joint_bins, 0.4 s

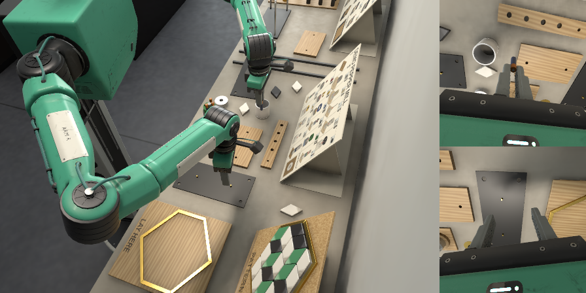R joints 83 55 -100 117 -101 78 -117, 498 -254 130, 0 0 -100, 0 -100 0, 60. L joints 75 24 -86 98 75 -89 62, 560 47 140, 1 0 -100, -20 -98 0, 9. Torso joints 773. Base. Camera 661 -842 975, -18 62 -77, 98 17 -10

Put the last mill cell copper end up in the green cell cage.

128 128 128 128 128 128 128 139 131 132 134 180 135 111 174 0 128 128 128 128
